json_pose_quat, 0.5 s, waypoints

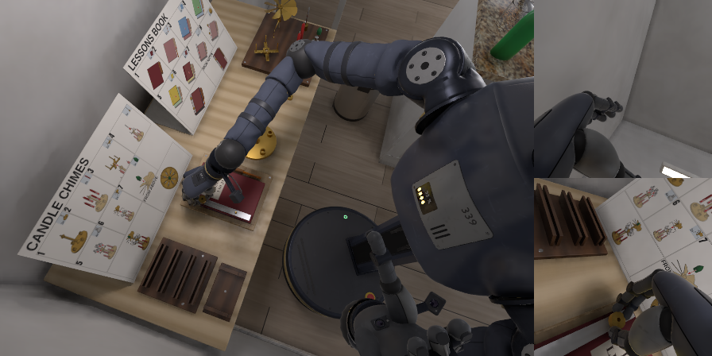R 552 -221 62, 0 0 -100, 99 17 0, 15, tips 15 31 124, 24 62 126, 6 60 124, -10 43 56, -22 42 51. L 319 82 620, 16 -70 70, -3 -71 -70, 96, tips 15 12 123, 21 -106 124, 4 -106 125, -13 -107 122, -28 -104 102. Camera 462 65 898, -12 -35 -93, -98 20 6
{"right": {"position": [0.552, -0.221, 0.062], "rotation": [0.002, 0.644, 0.765, 0.000], "gripper": 0.015, "thumb": [0.015, 0.031, 0.124], "index": [0.024, 0.062, 0.126], "middle": [0.006, 0.060, 0.124], "ring": [-0.010, 0.043, 0.056], "little": [-0.022, 0.042, 0.051]}, "left": {"position": [0.319, 0.082, 0.620], "rotation": [0.016, -0.082, 0.379, -0.921], "gripper": 0.096, "thumb": [0.015, 0.012, 0.123], "index": [0.021, -0.106, 0.124], "middle": [0.004, -0.106, 0.125], "ring": [-0.013, -0.107, 0.122], "little": [-0.028, -0.104, 0.102]}}

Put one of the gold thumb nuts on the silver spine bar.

{"right": {"position": [0.552, -0.221, 0.054], "gripper": 0.000, "thumb": [0.016, 0.041, 0.121], "index": [0.023, 0.056, 0.124], "middle": [0.006, 0.058, 0.123], "ring": [-0.011, 0.043, 0.056], "little": [-0.021, 0.041, 0.052]}}
